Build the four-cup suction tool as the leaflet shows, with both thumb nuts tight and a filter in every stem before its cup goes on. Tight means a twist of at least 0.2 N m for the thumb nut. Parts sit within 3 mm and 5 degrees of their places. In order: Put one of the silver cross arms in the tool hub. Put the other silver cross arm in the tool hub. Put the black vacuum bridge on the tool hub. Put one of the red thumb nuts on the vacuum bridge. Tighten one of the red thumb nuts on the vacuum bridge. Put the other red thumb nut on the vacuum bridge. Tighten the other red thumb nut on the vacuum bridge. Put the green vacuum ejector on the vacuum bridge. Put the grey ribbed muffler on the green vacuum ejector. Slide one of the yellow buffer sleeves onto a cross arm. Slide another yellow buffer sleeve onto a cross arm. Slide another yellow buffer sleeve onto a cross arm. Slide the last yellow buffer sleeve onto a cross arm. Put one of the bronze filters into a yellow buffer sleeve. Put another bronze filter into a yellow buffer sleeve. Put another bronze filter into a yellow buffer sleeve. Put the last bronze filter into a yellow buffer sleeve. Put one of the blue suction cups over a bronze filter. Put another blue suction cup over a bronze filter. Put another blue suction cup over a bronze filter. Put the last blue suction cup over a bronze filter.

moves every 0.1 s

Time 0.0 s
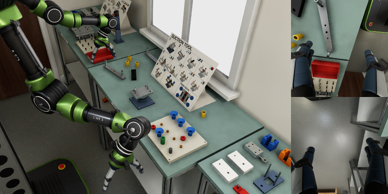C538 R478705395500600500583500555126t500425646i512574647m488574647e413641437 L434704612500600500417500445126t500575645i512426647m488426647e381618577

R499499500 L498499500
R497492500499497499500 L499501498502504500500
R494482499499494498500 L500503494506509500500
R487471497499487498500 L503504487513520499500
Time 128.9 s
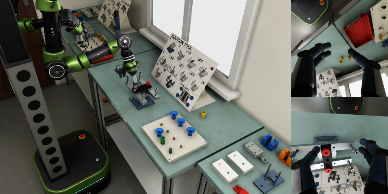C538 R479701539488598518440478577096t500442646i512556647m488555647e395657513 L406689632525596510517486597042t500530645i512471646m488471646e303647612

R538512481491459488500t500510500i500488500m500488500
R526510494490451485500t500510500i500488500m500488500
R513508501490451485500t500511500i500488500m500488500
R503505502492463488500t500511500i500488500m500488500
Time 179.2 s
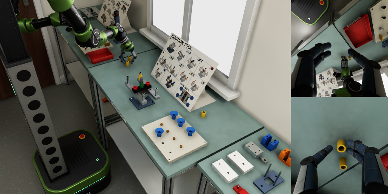C538 R471728638500600500402500520033t500475646i512524647m488524647e426645564 L406689632525596510517486597042t500530645i512471646m488471646e303647612

Rt500505500i500495500m500495500
Rt500505500i500495500m500495500
Rt500505500i500495500m500495500
Rt500505500i500495500m500495500
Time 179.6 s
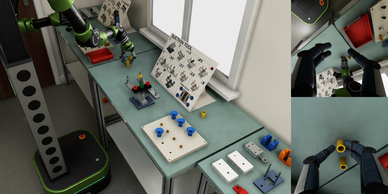C538 R471728638500600500402500520020t500481646i512518647m488518647e426645564 L406689632525596510517486597042t500530645i512471646m488471646e303647612

Rt500505500i500495500m500495500
Rt500506500i500495500m500495500
Rt500500499i500499500m500495500
Rt500504499i500497499m500498499
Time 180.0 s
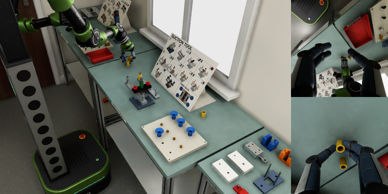C538 R471728638500600500402500520013t500484646i512515648m488514647e426645564 L406689632525596510517486597042t500530645i512471646m488471646e303647612

Rt500508496i500493497m500495497
Rt500513495i500490496m500493496
Rt500510496i500492497m500494498
Rm500494498
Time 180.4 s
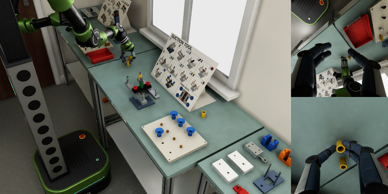C538 R471728638500600500402500520011t500486645i512515647m488513646e426645564 L406689632525596510517486597042t500530645i512471646m488471646e303647612

R500497498i500492497
R500488497
R500477494
R501467482
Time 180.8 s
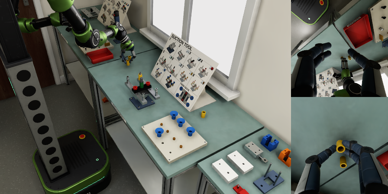C538 R471725638500600500402500520011t500486645i512515647m488513646e425646563 L406689632525596510517486597042t500530645i512471646m488471646e303647612

R503463467500500501500
R505465450t500510496i500491496m500493497
R506468440t500511496i500490496m500492497
R507469435500500501500t500512495i500489496m500491497
